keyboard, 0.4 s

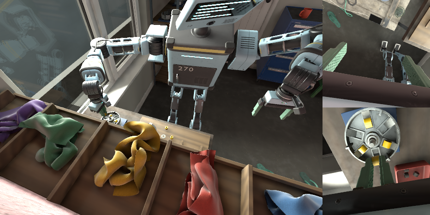R -350 742 584, 0 100 0, -33 0 -94, 13. L 477 563 430, 0 100 0, -98 0 18, 110. Base. Camera 1685, -1 76 65, 100 1 0

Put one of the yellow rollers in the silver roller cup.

R> a1 f26 x3
